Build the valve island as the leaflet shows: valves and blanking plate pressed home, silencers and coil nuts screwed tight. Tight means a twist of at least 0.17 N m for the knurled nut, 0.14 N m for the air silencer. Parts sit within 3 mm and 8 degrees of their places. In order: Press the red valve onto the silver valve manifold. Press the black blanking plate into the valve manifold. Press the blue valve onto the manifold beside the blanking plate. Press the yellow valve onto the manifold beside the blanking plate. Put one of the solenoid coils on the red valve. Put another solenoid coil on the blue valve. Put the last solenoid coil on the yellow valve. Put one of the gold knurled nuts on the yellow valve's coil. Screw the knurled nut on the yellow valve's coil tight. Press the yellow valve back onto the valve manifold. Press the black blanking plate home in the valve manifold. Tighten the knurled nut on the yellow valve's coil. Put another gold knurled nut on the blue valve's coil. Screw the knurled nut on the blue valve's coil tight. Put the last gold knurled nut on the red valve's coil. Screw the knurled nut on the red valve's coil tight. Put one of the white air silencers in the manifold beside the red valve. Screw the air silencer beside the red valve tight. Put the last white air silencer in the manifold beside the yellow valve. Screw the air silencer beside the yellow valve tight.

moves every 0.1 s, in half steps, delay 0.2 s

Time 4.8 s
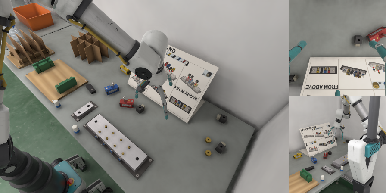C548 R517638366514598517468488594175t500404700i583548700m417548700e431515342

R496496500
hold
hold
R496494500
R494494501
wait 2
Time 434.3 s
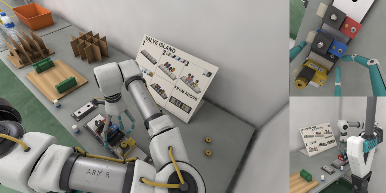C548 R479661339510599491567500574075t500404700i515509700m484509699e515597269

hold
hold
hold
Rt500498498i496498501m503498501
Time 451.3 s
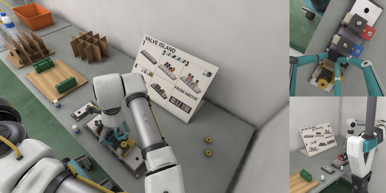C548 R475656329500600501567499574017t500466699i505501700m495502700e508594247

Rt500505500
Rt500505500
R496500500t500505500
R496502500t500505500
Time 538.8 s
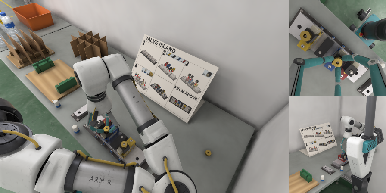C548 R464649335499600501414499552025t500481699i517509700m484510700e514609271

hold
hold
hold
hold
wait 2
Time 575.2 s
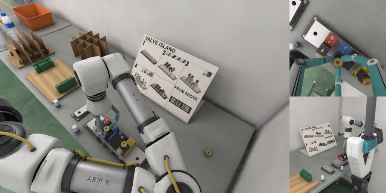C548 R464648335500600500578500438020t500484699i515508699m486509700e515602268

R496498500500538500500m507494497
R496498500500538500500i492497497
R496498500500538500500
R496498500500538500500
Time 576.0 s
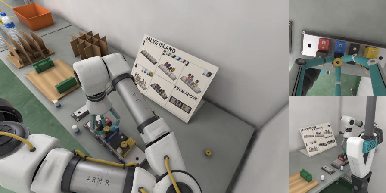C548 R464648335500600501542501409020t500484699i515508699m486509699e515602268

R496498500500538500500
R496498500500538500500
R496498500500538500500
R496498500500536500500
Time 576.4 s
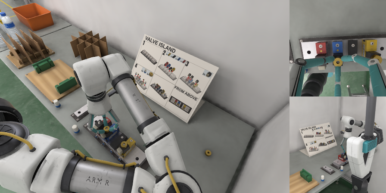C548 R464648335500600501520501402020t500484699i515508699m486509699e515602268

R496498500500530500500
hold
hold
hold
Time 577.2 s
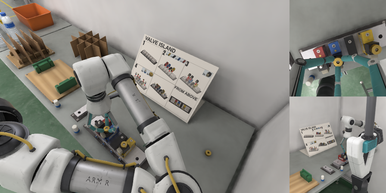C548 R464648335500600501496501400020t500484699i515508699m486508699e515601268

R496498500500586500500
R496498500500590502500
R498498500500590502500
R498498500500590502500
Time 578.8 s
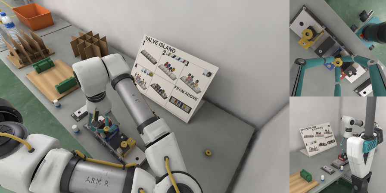C548 R464648335500600502414499551020t500484699i515508699m486508700e515600267

hold
Rt500504499i495498499m506496498
Rt500501500i498499500m502499500
Rt500499500i501500500m499500500
Rt500499500i501501500m499501500
Rt500498500i502501500m498501500
Rt500498500i502502500m498501500
Rt500497500m498501500
Rm498501500
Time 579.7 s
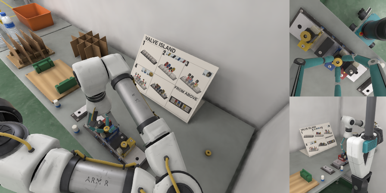C548 R463648335500600502414499552028t500480699i518510700m483510700e515600267

Ri501500500m498501499
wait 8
R496498500500486500500
R496498500500462498500
R498498500500440498500
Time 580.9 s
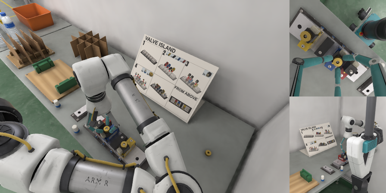C548 R463648335500600502414499552030t500479700i518510700m481511699e515600267

R496498500500428498500
R496498500500426500500
R496498498500426500500
R496498498500426498500
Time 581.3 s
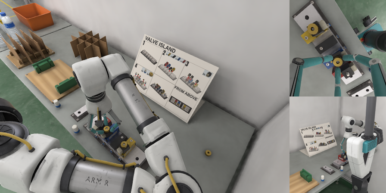C548 R464648335500600502402500518030t500479700i518510700m481511699e515601267

R496498500500424498500
R496496500500424498500
R498496502500424500500
R498498500500426500500
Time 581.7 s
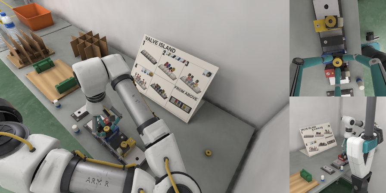C548 R464648335500600502404500472030t500479700i518510700m481511699e515602268

R496498500500426498500
R496498500500424498500
R496498500500424498500
R496498500500424500500
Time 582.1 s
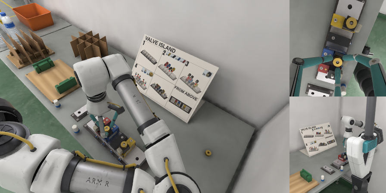C548 R464648335499600501426500432030t500479700i518510700m481511699e515603268

R496498500500426500500
R496498500500426500500
R498498500500424498500
R498498500502424498500
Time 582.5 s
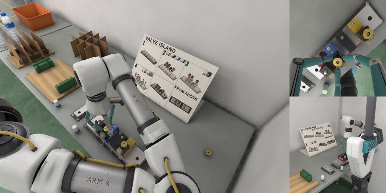C548 R464648335499600501465500406030t500479700i518510700m481511699e515604268

R496498500502424498500
R496498500500426500500
R496498500500426500500
R496498500500426500500
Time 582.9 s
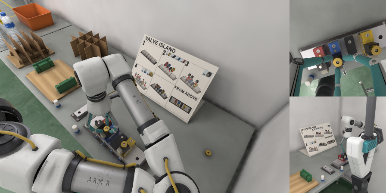C548 R464648335500600501511501401030t500479700i518510700m481511699e514605269

R496498500500424498500
R496498500500424498500
R496496500500424498500
R498496500500426498500
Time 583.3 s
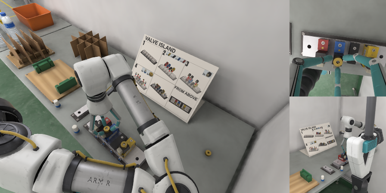C548 R464648335499600500554501416030t500479700i518510700m481511699e514606270

R496498500500440500500
R496498500500464500500
hold
hold
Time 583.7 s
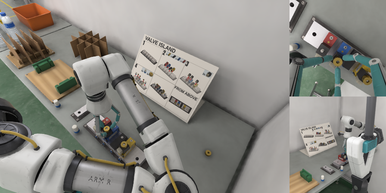C548 R464648335500600500584500445030t500479700i518510700m481511699e514607270

hold
R498498502
hold
hold
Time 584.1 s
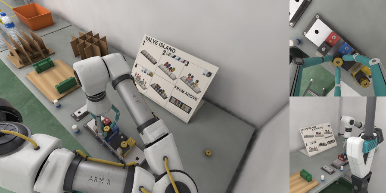C548 R464648335500600500585500448030t500479700i518510700m481511699e514607270

R496498500
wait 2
Rt500505500i495498500m504498500
hold
Rt500505500i495497500m504498500
Rt500501500i500499500m504498500
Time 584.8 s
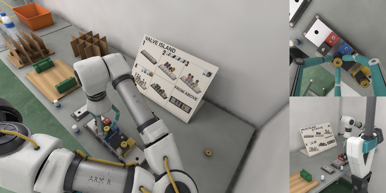C548 R464648335500600500585500448023t500483700i515509700m484509699e514607270

Ri499499500m500499500
Rt500505498i493496497m505497498
Rt500507498i491495497m507496498
Rm507496498
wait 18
R496498500500518500500
R496498500500550500500
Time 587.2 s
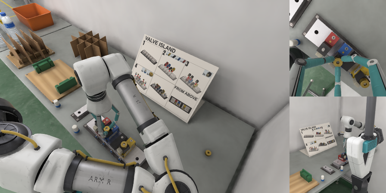C548 R464648335500600500585500448020t500484699i514509700m485509699e514607270

R496498500500578500500
R496498500500592500500
R496498498500596500500
R498498498500596502500
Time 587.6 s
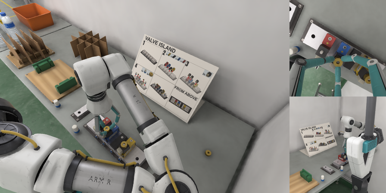C548 R464648335500600500565500424020t500484699i515508700m486509699e514607270

R498498498500596502500
R498498498500598500500i490497497m505495498
R496498500500598500500
R496498500500598500500i489498497m503494498
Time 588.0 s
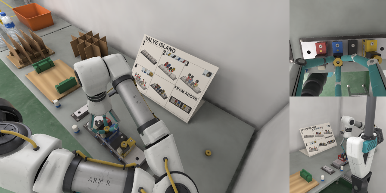C548 R464648335499600501511501401020t500484699i516507700m486510699e514606269

R496498500500596502500m504492498
R496498498500596502500t500508498i488501497m506490497
R496498500500470498500m507492497
R496498500500436498500
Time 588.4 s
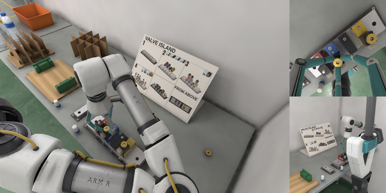C548 R464648335499600501453501412020t500484699i515506699m485509699e514605268

hold
Ri491496497m509496497
hold
R496498500500502500500t500504499i496497499m505499499
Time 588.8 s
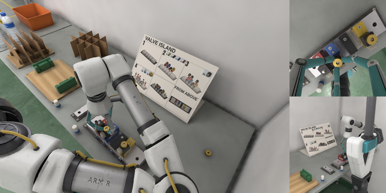C548 R464648335499600501472501404020t500484699i512510699m483506699e514606269

Rt500501500i500501500m500499500
Rt500499500i501501500m499500500
Rt500498500i501501500m499501500
Rt500498500i502501500m498501500
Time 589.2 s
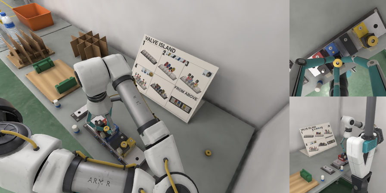C548 R464648335499600501472501404023t500483700i513511700m482507700e514606269

Rt500497500i502501500m498501500
Rt500496500i503501500m498501500
Ri503500500m500502500
Rm501502500
Ri502499500
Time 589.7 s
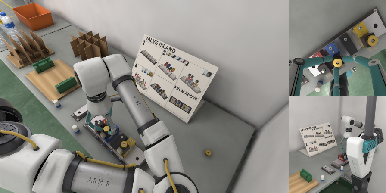C548 R464648335499600501472501404030t500478700i517512700m480509700e514606269

Rm501501500
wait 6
R496498500500488500500
R496498500500462498500
R496498500500440498500
R496496498500428498500
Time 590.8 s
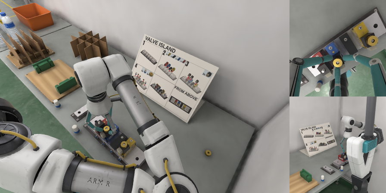C548 R464648335499600501476501403031t500478700i519511700m481510700e514606269

R496496498500426500500
R496498498500424500500
R496498500500424500500
R496498500500424498500
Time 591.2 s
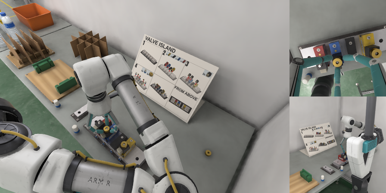C548 R464648335499600501518501402031t500478700i519511700m481510700e514607269

R496498500500426498500
R496498500500440498500
R496498502500464500500
hold
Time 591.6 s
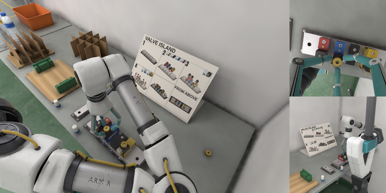C548 R464648335500600501560501420031t500478700i519511700m481510700e514608270

hold
hold
hold
hold
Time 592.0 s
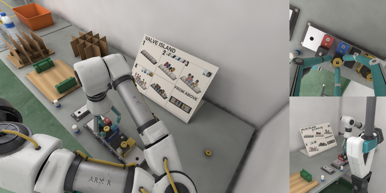C548 R464648335500600501568501427031t500478700i519511700m481510700e514609270

hold
Rt500506500i496497500m505498500
hold
Rt500506500i495497500m505497500
Rt500501500i495498500m501499500
Rt500504498i495498498m505497498
Rt500509497i490494496m511494496
Rt500510496i489494495m512493495
Rt500509497i490494496
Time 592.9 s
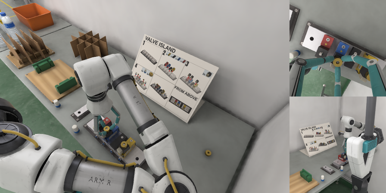C548 R464648335500600501568501427021t500483700i514509700m485509700e514609270

hold
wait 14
R496496500500504500500
R496496500500512500500
R496496500500520500500
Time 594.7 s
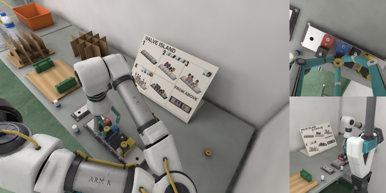C548 R464648335500600501568501427020t500484699i514509699m485509700e514609270

R496496500500526500500
R496496500500526500500
R498498500500526500500
R498498500500526500500i488496496m509491496
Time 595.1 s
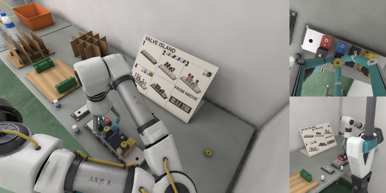C548 R464648335499600501559501419020t500485699i515508699m486510699e514608270

R498496500500528500500
R496496500500528500500i487498496m508489496
R496498500500492500500
hold
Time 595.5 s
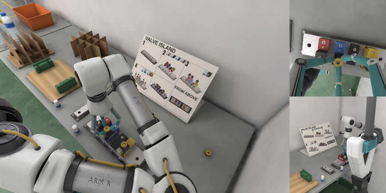C548 R464648335499600501545501411020t500485699i515507699m487511699e514608270

Ri486499496m507488496
hold
hold
Rt500504499i494499498m504495498
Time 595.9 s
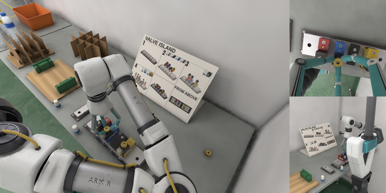C548 R464648335499600501550501413020t500485699i515508699m486509699e514608270

Rt500501500i500499500m501500500
Rt500499500i501500500m499501500
Rt500498500i501501500m499501500
Rt500498500i501501500m498501500
Rt500497500i502502500m497501500
hold
Rt500498500
hold
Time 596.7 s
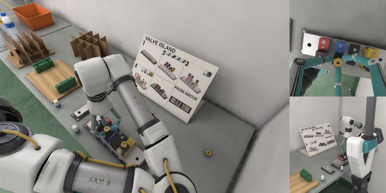C548 R464648335499600501550501413027t500481699i518509700m483511700e514608270

Rt500499500i500501500m499499500
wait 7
Rt500504500i495497500m505498500
hold
Rt500504500i495497500m505497500
Rt500504500i499500500m500499500
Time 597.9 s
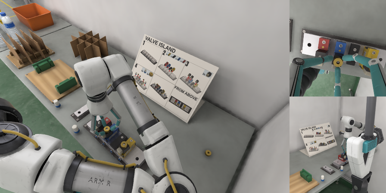C548 R464648335499600501550501413023t500482699i515509700m485509700e514608270

Rt500502499i495498498m504497498
Rt500507498i488494496m511494496
Rt500512496i482490493m518490493
Rt500513496i482489493m518490493
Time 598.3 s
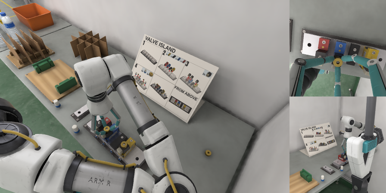C548 R464649335499600501550501413021t500483699i514508700m485508699e514608270

hold
Ri482490493
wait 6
R496498500500502500500
R496498500500508500500e499488484
R496496500500514500500
R496496500500518500500e500478480
R498496500500520500500
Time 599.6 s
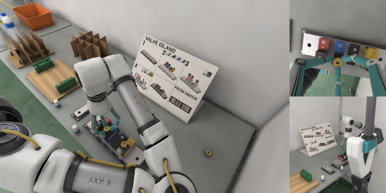C548 R464649335499600501548501412019t500484699i514507699m487508699e514607269

R498498500500520498500e498476478
R498498500500516500500i481492493m516489494
hold
R496498500500504500500t500512496i480493493m515487494
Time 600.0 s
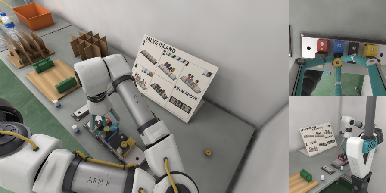C548 R464649335500600500537501407019t500484699i515506699m487510699e514604268

hold
hold
Ri479494493m514486494
hold
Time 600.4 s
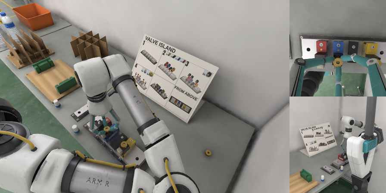C548 R464649335499600500535501406019t500484699i515506700m488510699e514604268

hold
R498498500500504500500
R498498500500510500500i479495493e498488482
R496498500500514500500
R496498500500516500500m513485493e498480480
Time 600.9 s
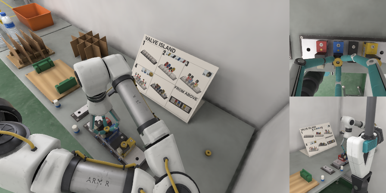C548 R464649335499600500533501406019t500484699i515507700m487509699e514603268

R496498500500516500500
R496498500500518500500
R496500500500518500500i478496492
R496500500500518500500
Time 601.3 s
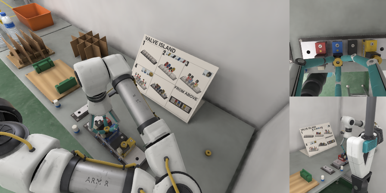C548 R464649335500600501524501403019t500484699i515507700m487509699e515601267

R496498500500514500500
hold
hold
hold
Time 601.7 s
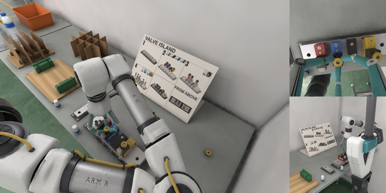C548 R464649335499600501516501401019t500484699i515507699m487509699e515601267

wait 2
R496498500500504500500i478497493m513484494
R496498500500508500500
R496498500500512500500
R498498498500512500500
R498498498500512498500
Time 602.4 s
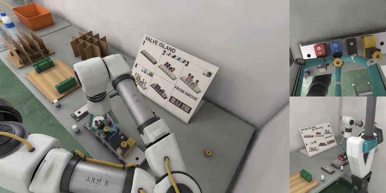C548 R464649335499600501512501401019t500484699i515507699m487509699e515601267

hold
R496498500
hold
Rt501512496i477498492m513483493
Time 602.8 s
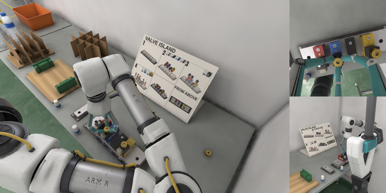C548 R464649335500600500508500400019t500484699i515507700m487509699e515601267

hold
hold
R496498500500502500500
R496498500500504500500
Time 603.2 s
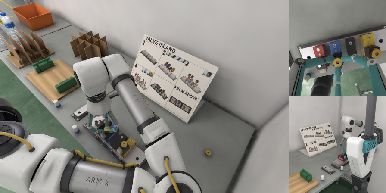C548 R464649335500600500508500400019t500484699i514508699m487509699e515601267

R496498500500506500500
R496500500500508500500
R496500500500508500500
hold
hold
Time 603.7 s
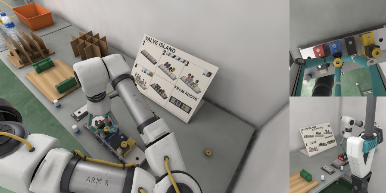C548 R464649335500600500504500400019t500484699i514508699m487509699e515601267

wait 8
Rt500507498i487499497m507490497
R498498500t500501500i499500500m501499500
Rt500499500i501501500m499500500
R498498500t500498500i501501500m498500500
Rt500498500i501501500m498500500
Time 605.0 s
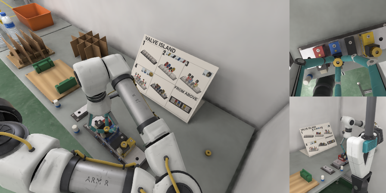C548 R464649335500600500504500400021t500483699i516508700m486510700e515601267

Rt500498500i501502500m498501500
Rt500492500i506504500m493504500
Ri507504499m493504499
Ri505503500m494502500
Rt500498500
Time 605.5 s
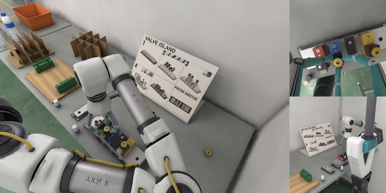C548 R464649335500600500503500400034t500476699i520511700m480512700e515601267

R496496500m499500500
hold
R496494500
R496492500
